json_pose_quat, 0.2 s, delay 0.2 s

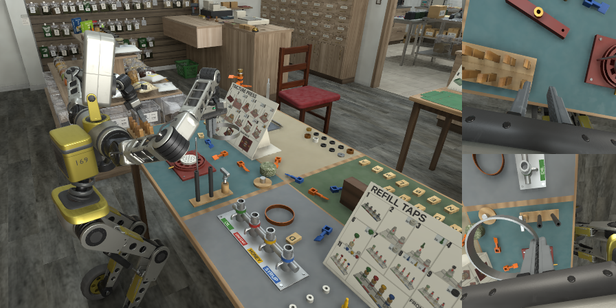R 318 -377 298, 0 0 -100, -100 4 0, 3. L 332 218 167, 33 -7 -94, -18 -98 1, 29. Base. Camera -343 -1265 817, 57 67 -48, 76 -65 0
{"right": {"position": [0.318, -0.377, 0.298], "rotation": [0.002, -0.692, 0.722, 0.000], "gripper": 0.003}, "left": {"position": [0.332, 0.218, 0.167], "rotation": [0.019, 0.982, -0.086, 0.167], "gripper": 0.029}, "base": [0.000, 0.000, 0.000]}

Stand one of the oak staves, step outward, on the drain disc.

{"right": {"position": [0.318, -0.377, 0.299], "rotation": [0.002, -0.692, 0.722, -0.001], "gripper": 0.000}, "left": {"position": [0.341, 0.312, 0.151], "rotation": [0.019, 0.976, -0.081, 0.204], "gripper": 0.036}}
